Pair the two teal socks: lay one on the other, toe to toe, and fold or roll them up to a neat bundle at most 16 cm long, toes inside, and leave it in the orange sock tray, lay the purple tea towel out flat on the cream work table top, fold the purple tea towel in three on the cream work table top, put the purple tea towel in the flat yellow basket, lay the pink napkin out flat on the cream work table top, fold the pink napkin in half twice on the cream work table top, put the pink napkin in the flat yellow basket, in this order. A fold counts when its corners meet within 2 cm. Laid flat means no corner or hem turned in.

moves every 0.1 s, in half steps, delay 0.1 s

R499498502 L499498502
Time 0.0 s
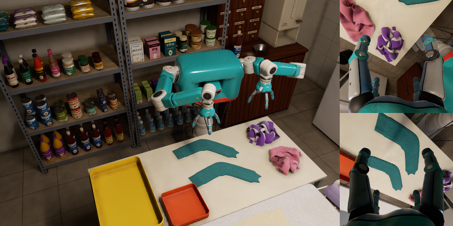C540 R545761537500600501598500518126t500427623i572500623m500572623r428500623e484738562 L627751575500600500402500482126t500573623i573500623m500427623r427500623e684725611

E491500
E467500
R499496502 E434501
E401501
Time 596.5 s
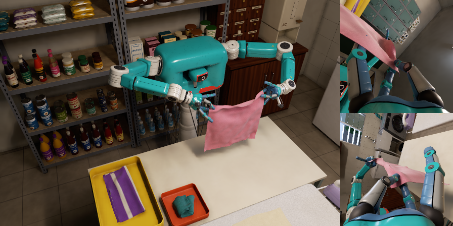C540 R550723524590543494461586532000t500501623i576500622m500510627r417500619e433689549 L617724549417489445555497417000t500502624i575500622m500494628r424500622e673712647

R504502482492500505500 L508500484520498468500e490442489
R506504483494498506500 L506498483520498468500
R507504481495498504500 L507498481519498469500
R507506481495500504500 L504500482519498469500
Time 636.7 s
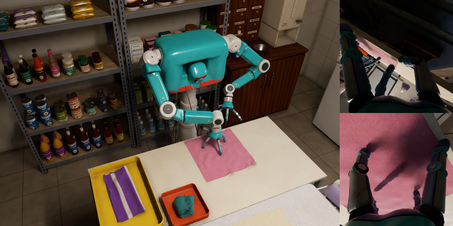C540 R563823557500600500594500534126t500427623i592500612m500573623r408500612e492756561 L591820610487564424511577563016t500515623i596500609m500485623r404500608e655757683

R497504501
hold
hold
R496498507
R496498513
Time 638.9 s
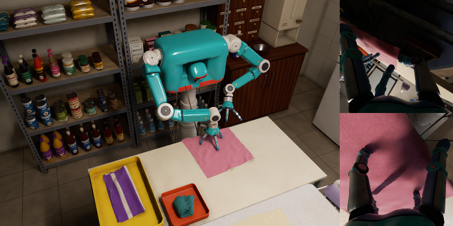C540 R560824567500600500594500535126t500427623i592500612m500573623r408500612e488760563 L591820610487564424511577563016t500515623i596500609m500485623r404500608e655757683

R499500502500504500500t500501501
R499500502500506500500
R498500504500506500500t500502501
R498500504500506500500
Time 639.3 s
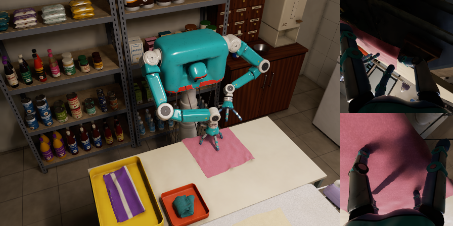C540 R560824567500600500594500533126t500426623i592500612m500573623r408500612e488760563 L591820610487564424511577563016t500515623i596500609m500485623r404500608e655757683

R498500504
R498500504501504498500
Rt500502501m500499501
hold
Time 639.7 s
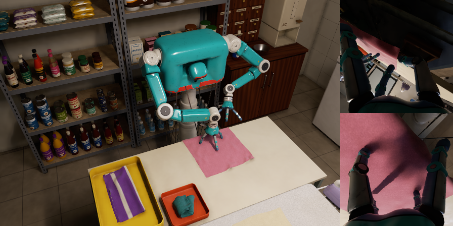C540 R560824567500600501595500530126t500427623i592500612m500573623r408500612e488760563 L591820610487564424511577563016t500515623i596500609m500485623r404500608e655757683

Ri502500498
hold
R500498500
R497484501i502500498m500499500
R496468500500500500500t500502501
R496460498
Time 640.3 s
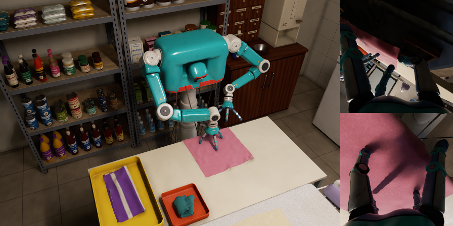C540 R560823567500600501596500529126t500428624i591500613m500572624r408500612e488760563 L591820610487564424511577563016t500515623i596500609m500485623r404500608e655757683

R497462501t500499499i504500497
R497476501500498500500m500501500
hold
R500496500i503500497
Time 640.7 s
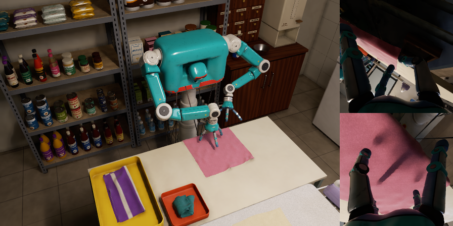C540 R559816567500600501595500530126t500428623i592500612m500572623r408500612e487758561 L591820610487564424511577563016t500515623i596500609m500485623r404500608e655757683

Ri503500497
Ri503500497
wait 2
R488490501497506496500t500505500i503500497m500495500 Lt500505501m500495500
R475482501494512490500t500513500m500488500 Lt500507501m500493500
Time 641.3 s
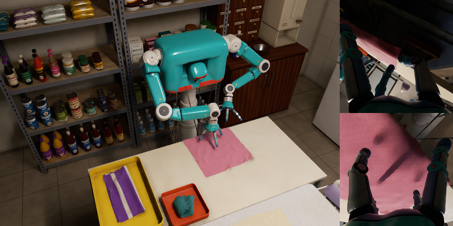C540 R559816567500600500595500530126t500428623i593500611m500573623r408500612e487758561 L591820610487564424511577563016t500515623i596500609m500485623r404500608e655757683

R462476501493518483500t500512500 Lt500506500
R454474502492522480500t500509500m500490499
R451474505491524478500t500506500m500490499
R452476507489526477500t500505500m500489500
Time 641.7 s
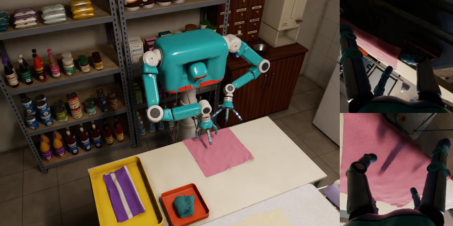C540 R549811567515599492598487514100t500443623i593500612m500557623r408500612e470762561 L591820610487564424511577563029t500522623i596500609m500479623r404500608e656757683

R454480508489526477500t500505500m500488500
R457484510489526477500t500506500m500488500e430512519
R459488511489526477500t500507500m500488500
R458490513489526477500t500508500m500488500
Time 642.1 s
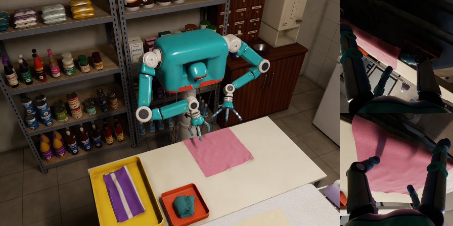C540 R540807569529594480595470496079t500450623i593500612m500543623r408500612e454765565 L591820610487564424511577563030t500522623i596500609m500478623r404500608e655757683

R457494515488524479500t500508500m500488500
R459496515488522479500t500507500m500488500
R460500518486518478500t500510500m500488500
R455506523486516478500t500512500m500489500 L500498500
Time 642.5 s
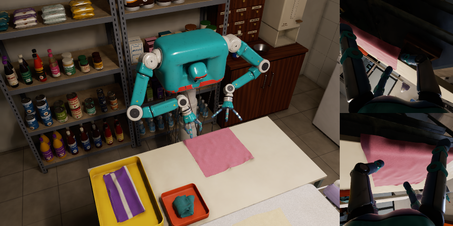C540 R532807572539585466587454485055t500460623i593500612m500529623r408500612e440768575 L591820610487564424511577563030t500522623i596500609m500478623r404500608e655757683

R453510528486516478500t500512500m500494500 L498498499496500496500
R455514529485514477500t500513500m500496500 L496500498492502489500
R456516530485514477500t500503499m500495498 L495504497490502488500
R458520526486514478500t500506498i502500498m500488496r498500498 L493506496490500488500
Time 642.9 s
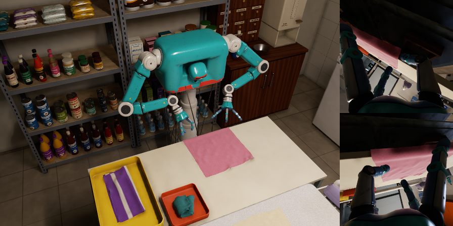C540 R522810578549574453576438481034t500474623i593500612m500522623r407500612e425769590 L590821609490561421516579559030t500522623i596500609m500478623r404500608e653760684

R464522523486514478500t500502499i504500497m500498499r496500497 L492508494490500488500
R471522522484514479500t500508498i502500498m500494497r497500498e465498567 L490510493491502487500
R479526514486514479500t500501501i504500496m500506502r496500496 L491512491491502487500
R489528508487512482500t500501500i503500497m500500501r498500498 L489514490492500489500
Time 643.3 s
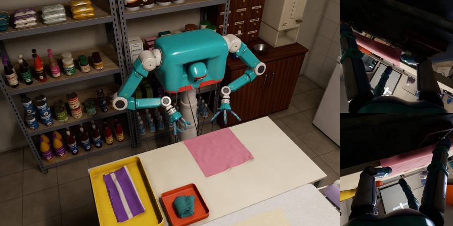C540 R516815581553561442565426481023t500479622i593500612m500516621r406500611e418769602 L589823608494556418523581554030t500522623i596500609m500478623r404500608e650763684

R496530503488506488500t500499501i502500498m500506502r498500498 L489516490492500489500
R499532497490500493500t500500501 L487516489490502488500
R502536492491498496500m500503501 L487516489490502488500
R503536490493500496500i502500498 L487516489492500489500
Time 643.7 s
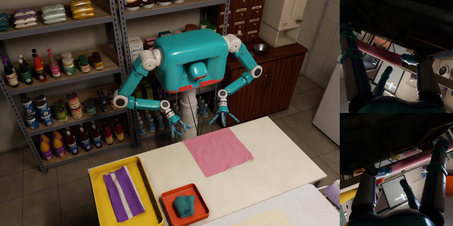C540 R515822581556552435557419485029t500478623i591500613m500521623r404500609e417770610 L586827605498551414530582548030t500522623i596500609m500478623r404500608e645768684

R504530493495500497500 L491512491495500493500
R503520495495500497500 L492508494496502496500
R502508496
R501500498
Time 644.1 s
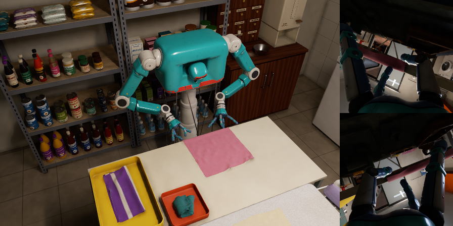C540 R516828580557548433556418489030t500478623i590500614m500522623r404500609e420772612 L584830604500547412535583544030t500522623i596500609m500478623r404500608e640771683

hold
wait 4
L503498499
hold
hold
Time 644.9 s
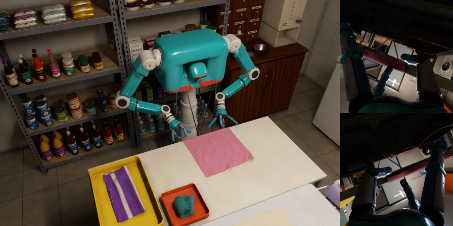C540 R516828580557548433556418489030t500478623i590500614m500522623r404500609e420772612 L585830604500547412535583544030t500522623i596500609m500478623r404500608e640771683

hold
R503494499t500492500m500508500 L498496499t500508500m500492500
R506492496 L497494496
R507490495 L497492492e502502487
R506490492 L498492490
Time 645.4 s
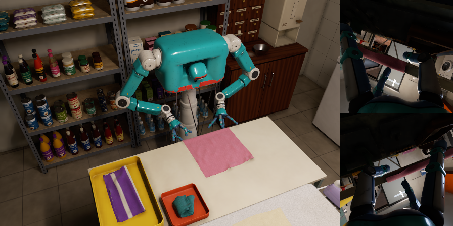C540 R517827579557548433556418489044t500471623i590500614m500528623r404500609e421773611 L584829603500547412535583544044t500529623i596500609m500472623r404500608e640772682

R507492490 L501494489
R507492490e505500485 L504496488
R509494487 L504496487
R509494482 L504496482
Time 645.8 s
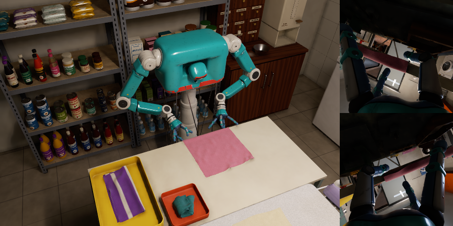C540 R518826577557548433556418489045t500471623i590500614m500529623r404500609e421773610 L585829600500547412535583544045t500530623i596500609m500471623r404500608e641772680

R510496480 L505496480
R509494482 L506496483
R506494487 L504496488
R503494495 L501494494
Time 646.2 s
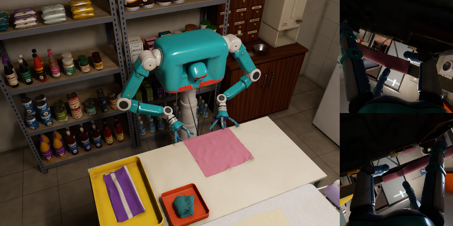C540 R520826573557548433556418489045t500471623i590500614m500530623r404500609e423773607 L586829597500547412535583544045t500530623i596500609m500471623r404500608e641772678

R498494499 L500492500
R497492501 L499488506
R496490503 L500488509
R498490504 L500488509
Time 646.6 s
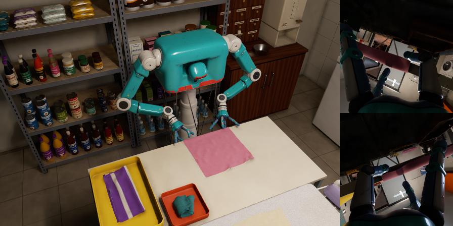C540 R520825573557548433556418489045t500471623i590500614m500530623r404500609e423773606 L586827597500547412535583544045t500530623i596500609m500471623r404500608e641771678

R498492504 L501486507
R499492502 L499486506
R497492501 L498484508
R497492501 L498484508
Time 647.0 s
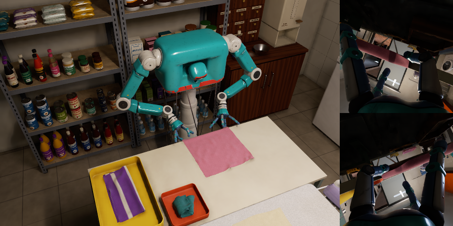C540 R520824573557548433556418489045t500471623i590500614m500530623r404500609e422773606 L586825598500547412535583544045t500530623i596500609m500471623r404500608e642771679

hold
R499496502
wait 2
R498496499t500505500i506500495m500496500 L500496500t500496500m500505500
R497494496t500512500m500488500 L502494501t500488500m500513500
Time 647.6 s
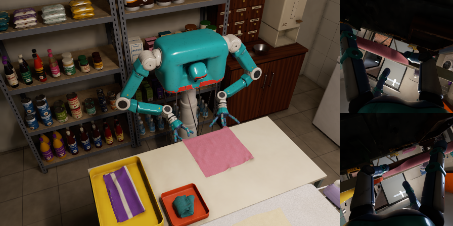C540 R519823573557548433556418489044t500472623i591500613m500529623r404500609e421772607 L586824599500547412535583544044t500529623i596500609m500471623r404500608e643770680

R496494496t500512500m500488500 L504492502m500513500
R495494497t500506500i503500497m500493500 L505492503m500507499
R495494497t500505498i501500499m500492497r501500501 L505494503t500495498i499500500m500508496r500500501
R496494498t500503500i501500499m500496500r499500500 L504494502t500497500i500500499m500503500
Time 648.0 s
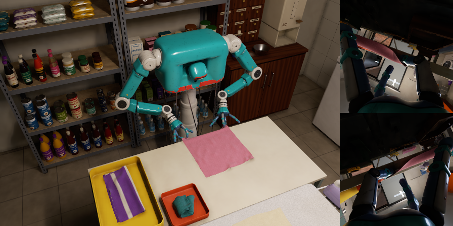C540 R518823572557548433556418489021t500483623i594500610m500518623r404500609e420771606 L587823599500547412535583544020t500518623i596500609m500483622r404500608e644769681

R498494499t500504499m500494498r500500501 Lt500498499i500500499m500504499
Rt500508497i499500500m500489495r504500503 Lt500494497i498500502m500510496r504500504
Rt500502499i502500498m500498499r501500500 Lt500499501i501500500m500500501r500500499
Rt500504498i501500499m500494497r502500501 Lt500499500m500503499r501500500
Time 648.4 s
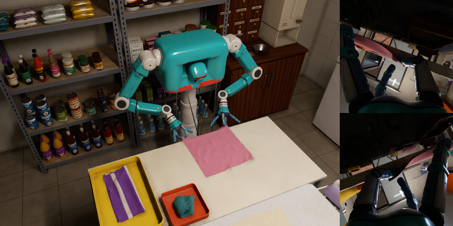C540 R518822572557548433556418489006t500489621i592500612m500509620r407500611e420771606 L587823599500547412535583544009t500513621i595500609m500490621r406500610e644769681

Rt500496502i503500497m500505503r497500498 Lt500494498i496500503m500508496r503500502
Ri503500497m500505503r498500499 Lt500501501i500500499m500497502r498500499
Rr498500499 Li501500499m500494503r498500499
Lr498500498
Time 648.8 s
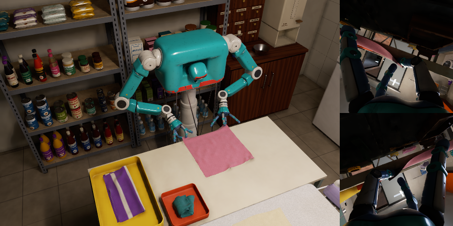C540 R518822572557548433556418489013t500486622i592500612m500513622r404500609e420771606 L587823599500547412535583544007t500512622i594500610m500491621r405500610e644769681

hold
hold
R500496500 Lr498500498
R503492499 L498498499r498500498
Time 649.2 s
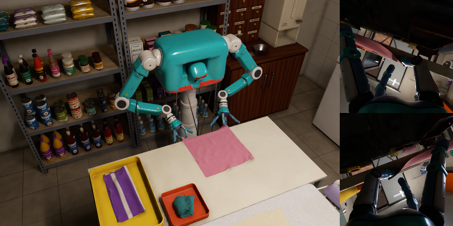C540 R518822572557548433556418489015t500485623i592500612m500514623r404500609e420771606 L587823599500547412535583544015t500515623i596500608m500486623r407500612e644769681

R504492497 Lr498500498
R505494494 L497496496
R506496492 Lr498500498
R506498492 L499496497r496500496
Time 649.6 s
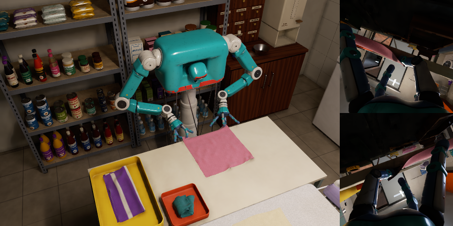C540 R519821571557548433556418489015t500485623i592500612m500514623r404500609e421772605 L586823599500547412535583544015t500515623i596500608m500486623r408500613e644769680

R503498495
hold
Rt500499501
hold
Ri505500496 Lt500499500m500501500
Rt500504500m500496500 Lt500495500m500505500
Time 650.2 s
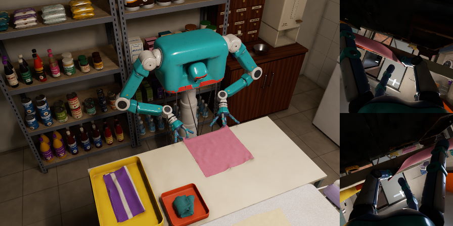C540 R520821570557548433556418489014t500486623i592500612m500514623r404500609e421772605 L586823599500547412535583544015t500515623i596500608m500486623r408500612e644769680

hold
Rt500505500m500495500 Lt500495500m500505500
R502496501t500505500m500495500 Lt500495500m500505500
Rt500504500m500495500 Lt500495500m500505500
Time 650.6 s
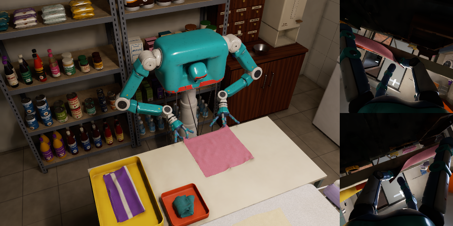C540 R520822570557548433556418489006t500491623i596500609m500510623r404500609e421772605 L586823599500547412535583544005t500509623i596500608m500490623r408500612e644769680

Rt500505500m500495500 Lt500495500m500506500
Rt500505500m500495500 Lt500495500m500507502
Rt500505500m500493502 Lt500494499m500508500
Rt500507499m500491501 Lm500510498
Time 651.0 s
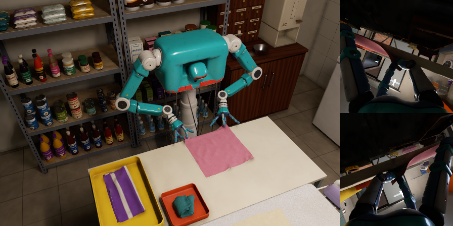C540 R520821570557548433556418489001t500494625i596500609m500508625r404500609e421772605 L586823599500547412535583544000t500506625i596500608m500493627r408500612e644769680

Rt500505497m500489497 Lt500493496i499500501m500514494r497500497
Rt500509495i499500501m500484493r501500501 Lt500488493i495500504m500520490r499500499
Rt500513492i496500503m500478489r504500503 Lm500521489r502500502
Ri493500506r507500505 Lt500487493i495500504r504500503
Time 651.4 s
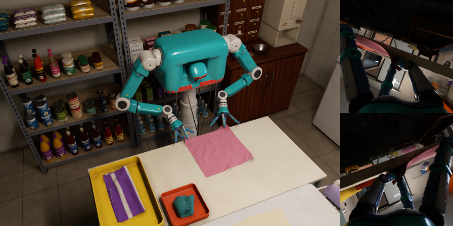C540 R520821570557548433556418489000t500494625i596500609m500507628r404500609e421772605 L586823599500547412535583544000t500506625i595500610m500494628r409500613e644769680

Li495500504r504500503
Ri495500504r505500504 Li495500504r504500503
Ri495500504r506500504 Li494500504r503500502
Li494500504
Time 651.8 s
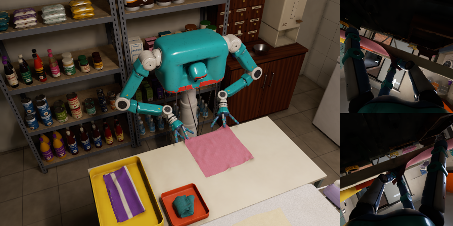C540 R520821570557548433556418489000t500494625i589500614m500507628r411500614e421772605 L586823599500547412535583544000t500506625i589500615m500494628r413500616e644769680

R500490500502502501500i497500502r506500504 L499490497503498499500i494500504
R498478499507504504500r506500503 L502476496506496501500i494500503r502500501e508496488
R499464497510504507500r506500503 L503460495512494504500
R502454496513506509500i499500501e503494475 L506450492516492504500i497500502r503500502
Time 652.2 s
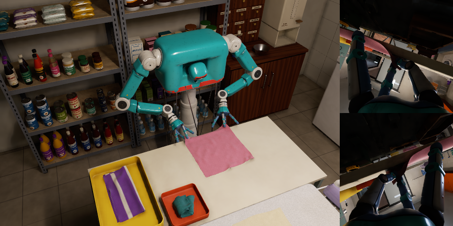C540 R520820570555550433556419486000t500494625i585500618m500507628r418500619e421772604 L586821598501549413534582547000t500506625i582500619m500494628r416500618e644769679

R504448496515508510500i498500501r504500502 L505444489519492503500i496500502r503500502
R505446494517510511500i499500501 L507444486521492503500
R504446491519510512500 L505446485521490503500i499500500r501500500
R504448491520510510500i502500498 L505446485521490503500i499500500r499500499e504500455
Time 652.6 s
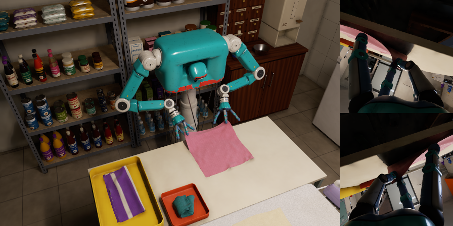C540 R520808569547563437561426472000t500494625i582500620m500507628r424500621e424771597 L588809596505562422528574561000t500506625i576500622m500494628r419500620e647767673

R505448489520512510500 L505448485521488503500i499500500r500500499
R508450488519512512500e545512467 L506452483522488504500r502500501
R509454487519512512500 L506454483522488504500r504500502
R510456485519512512500 L507456481521488503500r504500502
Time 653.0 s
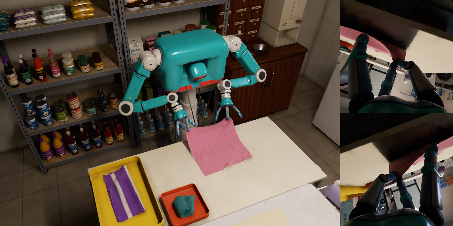C540 R521799567538573443563435458000t500494625i581500620m500507628r424500622e430773593 L589800593509573432521565573000t500506625i575500622m500494628r420500620e647767665

R509456482519512512500 L507458481520488505500
R509458482519512512500 L508458479521488506500r502500501
R511460483517512511500 L508458479522488504500
R511460483517512511500 L505460480522488504500
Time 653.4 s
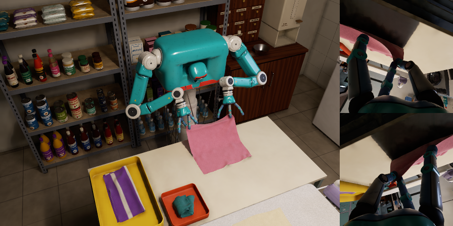C540 R523790563525585453564449443000t500494625i580500620m500507628r424500622e446776584 L591790589511584447511552585000t500506625i575500622m500494628r424500622e644768650

R513464487519510507500e546464416 L504464482521488503500r501500500
R509468487519510507500e520422374 L505470485518490504500e493488452
R502472483518510509500e514422395 L506472483517490506500e504476455
R504472484519510507500e515438429 L508470484516490508500e513466451
